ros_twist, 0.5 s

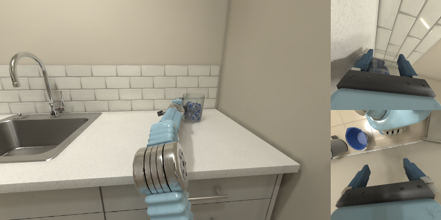R 312 -138 942, 0 0 -100, 0 100 0, 94. L 137 867 988, 32 94 -10, -4 12 99, 70. Camera -21 94 1201, 9 95 -29, 100 -9 0

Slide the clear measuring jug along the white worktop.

right_twist: {linear: {x: 0.000, y: 0.000, z: 0.000}, angular: {x: 0.00, y: 0.00, z: 0.00}}
right_gripper: {position: 0.094}
left_twist: {linear: {x: 0.009, y: -0.006, z: 0.000}, angular: {x: -0.01, y: -0.01, z: -0.03}}
left_gripper: {position: 0.070}
